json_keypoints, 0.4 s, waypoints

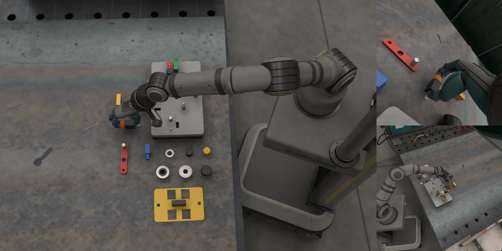R 577 304 38, 0 0 -100, 92 39 0, 39, tips 12 14 104, 21 65 105, 6 65 105. Base. Camera 216 764 1215, 14 -40 -91, -93 -36 1
{"arm": {"points": [576.6, 303.9, 157.8, 549.6, 292.7, 37.8, 603.7, 315.4, 37.8], "thumb": [12.4, 13.9, 104.3], "index": [20.6, 65.2, 105.5], "middle": [6.0, 65.3, 105.3]}, "base": [0.0, 0.0, 0.000]}

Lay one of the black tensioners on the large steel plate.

{"arm": {"points": [577.5, 304.3, 156.7, 548.0, 291.7, 36.8, 605.8, 316.3, 36.5], "thumb": [12.2, 11.5, 104.6], "index": [20.4, 67.2, 105.5], "middle": [6.0, 67.8, 105.6]}, "base": [0.5, -0.1, 0.000]}
